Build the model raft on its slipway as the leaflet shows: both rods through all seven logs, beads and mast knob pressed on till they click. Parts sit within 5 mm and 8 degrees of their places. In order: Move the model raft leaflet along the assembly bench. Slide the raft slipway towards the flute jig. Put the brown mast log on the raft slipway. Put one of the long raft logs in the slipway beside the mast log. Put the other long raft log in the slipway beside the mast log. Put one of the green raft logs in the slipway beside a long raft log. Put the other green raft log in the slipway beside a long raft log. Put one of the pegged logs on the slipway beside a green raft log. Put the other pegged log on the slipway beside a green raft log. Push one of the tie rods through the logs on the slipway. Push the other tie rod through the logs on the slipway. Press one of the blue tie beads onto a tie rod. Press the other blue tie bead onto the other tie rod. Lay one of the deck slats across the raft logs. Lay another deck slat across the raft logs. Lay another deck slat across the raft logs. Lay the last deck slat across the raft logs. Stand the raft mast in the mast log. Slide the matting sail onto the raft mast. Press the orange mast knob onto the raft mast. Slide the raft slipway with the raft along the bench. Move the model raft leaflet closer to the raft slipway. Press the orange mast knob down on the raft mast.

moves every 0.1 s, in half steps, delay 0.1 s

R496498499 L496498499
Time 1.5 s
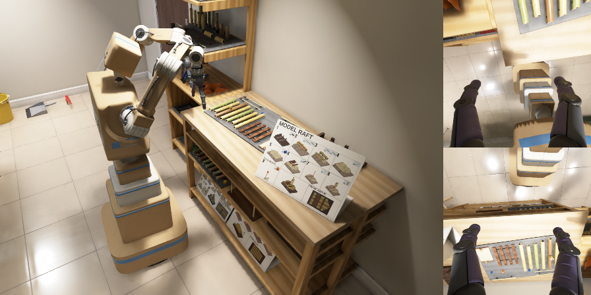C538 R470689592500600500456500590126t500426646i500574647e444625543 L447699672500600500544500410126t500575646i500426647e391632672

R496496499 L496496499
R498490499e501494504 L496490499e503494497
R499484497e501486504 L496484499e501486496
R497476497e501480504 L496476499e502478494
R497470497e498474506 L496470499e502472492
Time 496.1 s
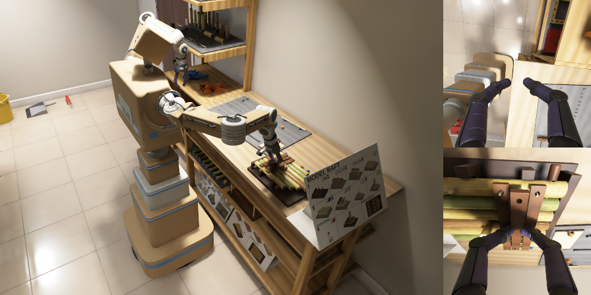C538 R565736528528594518446500584008t500487644i500512645e509658477 L437710681493600504575503566020t500519646i500482646e394623699

R498498500
R498498500500498500500
hold
hold
hold
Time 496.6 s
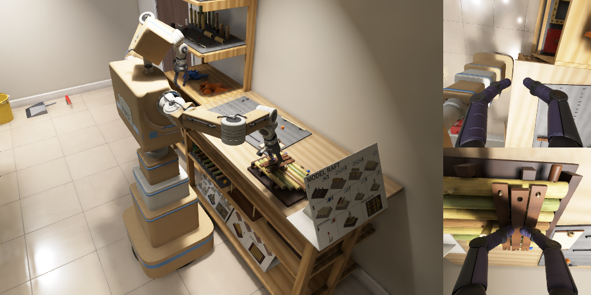C538 R565736528528594518446500584004t500489644i500510645e509658477 L437710681493600504575503566020t500519646i500482646e394623699

hold
hold
Rt500508497i500487494
Rt500503499i500494498
Rt500495501i500505501
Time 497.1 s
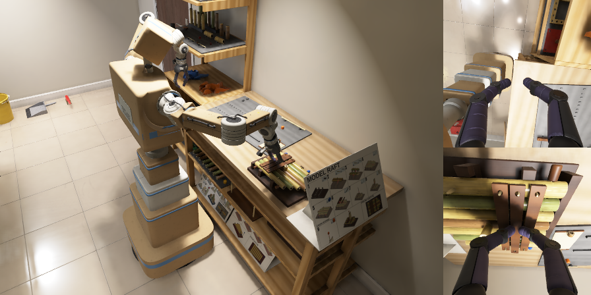C538 R565736528528594518446500584004t500489644i500510644e509658477 L437710681493600504575503566020t500519646i500482646e394623699

Rt500490501i500511502
Rt500489502i500513502
Ri500509501
Rt500496501
Rt500499500
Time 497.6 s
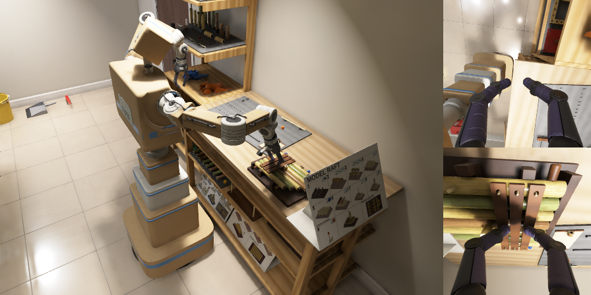C538 R565735528528594518446500584027t500478646i500521646e509658477 L437710681493600504575503566020t500519646i500482646e394623699

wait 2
R496496501
R496486499
R498472500
R498456502
R494448511
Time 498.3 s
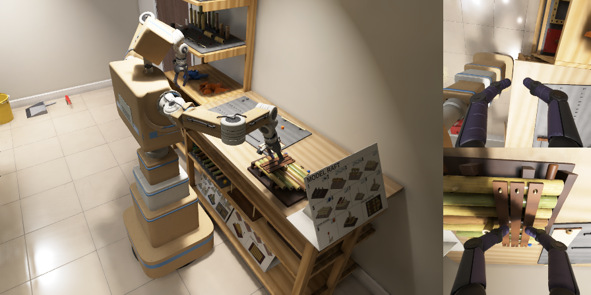C538 R565732528528594518446500584027t500478646i500522646e509657477 L437710681493600504575503566020t500519646i500482646e395623699

R484450538500498500500e512468524
R474462569
R468484594500498500500
R462504607
R459510611500498502500
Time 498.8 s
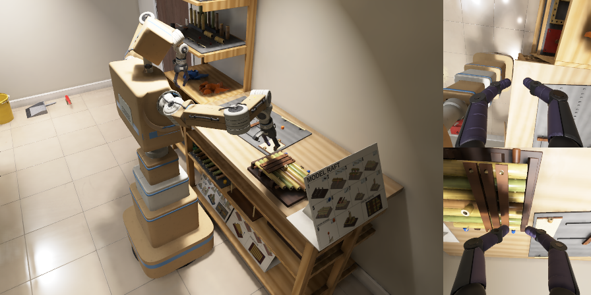C538 R559724547528594518445500583027t500478646i500522646e515650488 L437710681493600504575503566020t500519646i500482646e395623699

R459508611500496502500
R459508613
R460510609500498500500e524484601
R459510611500496500500e516486608
R462510609
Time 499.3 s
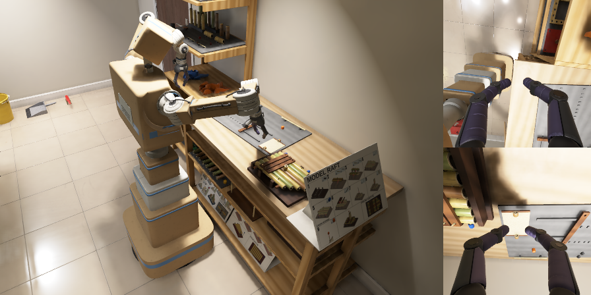C538 R549728577526595518443500582027t500478646i500522646e523645514 L437710681493600504575503566020t500519646i500482646e395623699

R459510611
R459508611502498500500
R460508609502496500500
R462510603
R463510599500498500500e468510604
